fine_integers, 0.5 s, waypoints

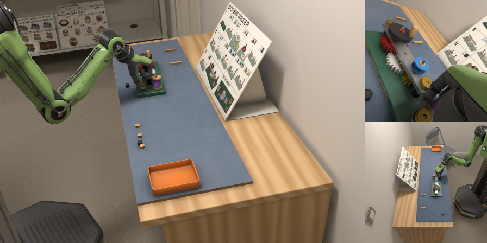R 520 -123 62, 0 -3 -100, 99 16 0, 7, tips 8 31 124, 22 62 125, 7 45 69, -10 41 62. Base. Camera -99 -1353 780, 45 70 -55, 82 -57 -6
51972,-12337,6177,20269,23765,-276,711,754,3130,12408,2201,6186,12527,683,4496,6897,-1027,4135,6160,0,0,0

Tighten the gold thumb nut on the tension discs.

51958,-12373,6302,20276,23760,-276,1224,366,2853,12414,2698,6505,12533,681,4492,6902,-1027,4231,6079,-2,0,-1
